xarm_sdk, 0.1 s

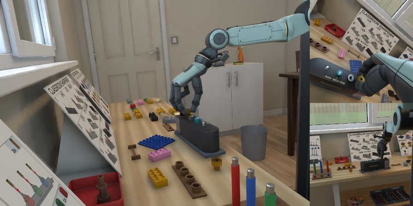R 484 -164 112, 0 1 -100, 93 -36 0, 16, tips 20 39 148, 31 72 149, 8 77 149, -13 52 67. Base. Camera 955 542 325, -42 -88 -21, -89 45 -9
arm.set_servo_cartesian([484.4, -164.2, 111.6, -179.9, -0.5, 69.1])
arm.set_gripper_position(119)
arm.move_thumb(20.4, 39.3, 147.6)
arm.move_index(31.0, 72.4, 149.4)
arm.move_middle(8.2, 76.7, 149.4)
arm.move_ring(-13.4, 51.9, 67.2)
base.move(0.0, 0.0, 0.0)

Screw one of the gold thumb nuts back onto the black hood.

arm.set_servo_cartesian([485.5, -167.1, 111.5, -180.2, -0.1, 58.6])
arm.set_gripper_position(9)
arm.move_thumb(21.9, 70.7, 134.5)
arm.move_index(27.9, 56.6, 143.5)
arm.move_middle(7.0, 60.9, 142.3)
arm.move_ring(-13.4, 52.0, 67.2)
